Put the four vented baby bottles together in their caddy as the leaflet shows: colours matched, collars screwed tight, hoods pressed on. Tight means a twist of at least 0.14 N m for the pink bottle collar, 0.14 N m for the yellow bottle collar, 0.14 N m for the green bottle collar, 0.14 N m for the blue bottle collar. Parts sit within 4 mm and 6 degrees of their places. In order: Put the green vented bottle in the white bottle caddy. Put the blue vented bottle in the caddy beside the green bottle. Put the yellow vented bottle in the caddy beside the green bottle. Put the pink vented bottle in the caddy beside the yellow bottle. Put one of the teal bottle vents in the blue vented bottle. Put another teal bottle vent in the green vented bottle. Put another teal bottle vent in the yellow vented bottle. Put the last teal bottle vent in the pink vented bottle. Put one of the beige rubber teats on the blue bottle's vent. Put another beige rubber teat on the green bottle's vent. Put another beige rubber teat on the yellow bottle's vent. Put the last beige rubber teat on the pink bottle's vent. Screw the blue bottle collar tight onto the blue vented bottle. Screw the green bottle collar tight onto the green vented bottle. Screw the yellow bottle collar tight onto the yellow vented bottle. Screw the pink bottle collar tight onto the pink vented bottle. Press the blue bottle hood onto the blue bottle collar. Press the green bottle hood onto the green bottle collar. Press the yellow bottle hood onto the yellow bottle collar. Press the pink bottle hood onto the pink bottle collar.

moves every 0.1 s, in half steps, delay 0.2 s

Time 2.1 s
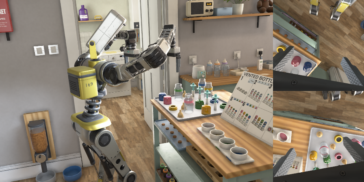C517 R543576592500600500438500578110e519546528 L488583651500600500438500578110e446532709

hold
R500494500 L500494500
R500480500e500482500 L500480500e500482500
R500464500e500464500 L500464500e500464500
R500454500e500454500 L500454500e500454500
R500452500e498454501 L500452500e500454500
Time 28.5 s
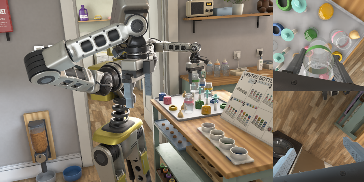C517 R501563427500600500547500588110e433532423 L587607628500600501413500450057e519549657

L525510397500510500500
L521512395500510500500
L513510397499510498500
L508510396499510498500
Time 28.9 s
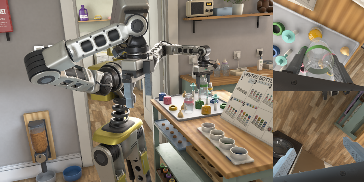C517 R501563427500600500547500588110e433532423 L594609606500600501410500456057e537554654

L504514395500510500500
L504518395500508500500
L504512395498508501500e574536438
L502506394498510501500e572526430
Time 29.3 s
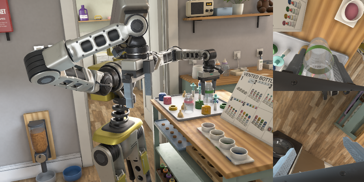C517 R501563427500600500547500588110e433532423 L596612584500600501407500463057e554563645

L500506394500510500500e568526423
L500508396499510498500
L500510396500508500500
L499512392500508500500
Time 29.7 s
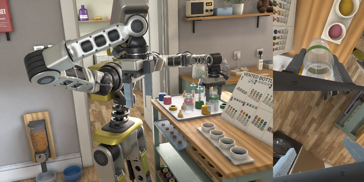C517 R501563427500600500547500588110e433532423 L596614561500600501405500469057e570570630

L499510390498510501500
L499510390498510499500
L499512392499510498500
L499514392499510498500
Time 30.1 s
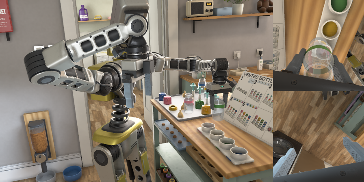C517 R501563427500600500547500588110e433532423 L596616540499600501403500475057e581575609

L501514390500510500500
L500514394498508501500
L500520419498506499500
L502526448498504499500
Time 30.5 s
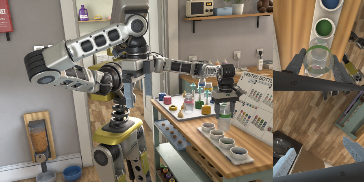C517 R501563427500600500547500588110e433532423 L595619514499600501401500483057e585577586

L504520476
L502508493
L500500500
hold
